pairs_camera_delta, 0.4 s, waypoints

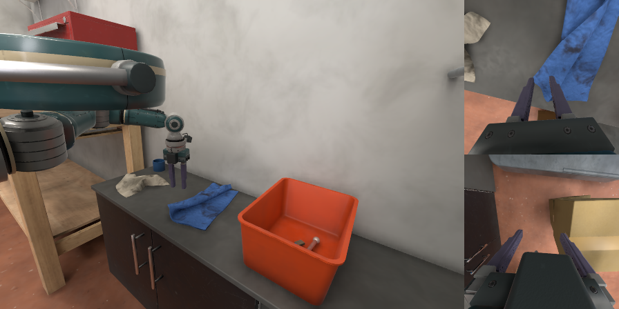R -238 272 148, -5 95 31, -57 23 -79, 80. L -195 110 756, -3 94 35, 98 11 -19, 31. Camera 433, 5 -95 -31

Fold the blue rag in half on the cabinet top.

R: position x=+0 y=+0 z=+0 | L: position x=-24 y=+43 z=-5 rotation rx=-2.3 ry=+1.7 rz=+1.7
